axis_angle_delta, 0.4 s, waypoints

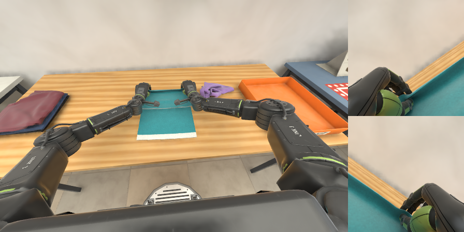R 699 -120 31, 66 11 -75, 74 6 67, 2, tips 16 43 122, 21 60 126, 3 59 126, -13 53 122, -28 55 109. L 699 102 32, 66 -12 -74, -74 8 -67, 4, tips 17 -41 123, 21 -61 126, 4 -58 126, -12 -55 121, -28 -57 109. Base. Head -5 52. Camera 99 -7 526, 61 -5 -79, -9 -100 0

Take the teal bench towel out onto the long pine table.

right position: 0.5 -0.1 0.5; rotation: -0.15 -0.88 -0.46 0.1; gripper: 2.1; thumb: -0.1 -1.6 0.2; index: 0.0 0.6 -0.1; middle: 0.0 0.6 0.0; ring: 0.0 1.3 -0.1; little: 0.0 1.1 0.0
left position: 0.5 0.0 0.5; rotation: 0.05 0.87 0.48 0.2; gripper: 2.7; thumb: -0.2 1.6 0.2; index: -0.1 -0.6 -0.1; middle: 0.0 -0.7 -0.1; ring: 0.0 -1.1 0.0; little: 0.0 -1.2 0.0
base: 0.0 0.0 0.0
